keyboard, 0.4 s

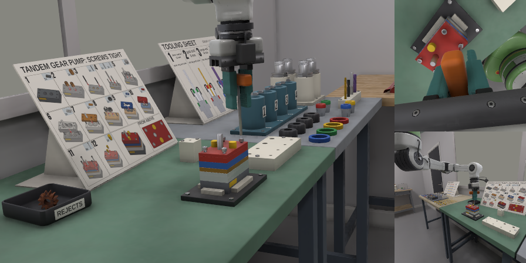R 71 161 987, 0 100 0, 90 0 44, 21. Base. Camera 1169, -1 21 98, 100 6 0

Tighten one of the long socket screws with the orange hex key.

> a1 r3 s3 q50 x21
